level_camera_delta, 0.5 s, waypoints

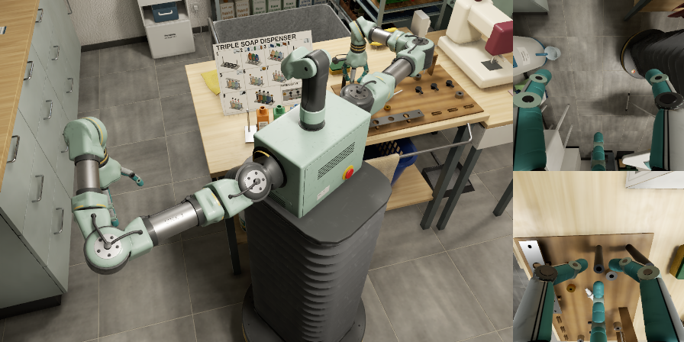R 358 1108 1507, 0 100 0, 30 0 95, 37, tips 0 -27 147, 23 13 146, -23 13 147. L -431 915 748, 0 100 0, 73 0 69, 142, tips 0 82 147, 71 -41 147, -71 -41 147. Base. Camera 1231, -3 74 67, 100 4 0

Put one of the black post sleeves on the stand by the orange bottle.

R500520502500500500501t500499500i500500500m500500500 L500500500
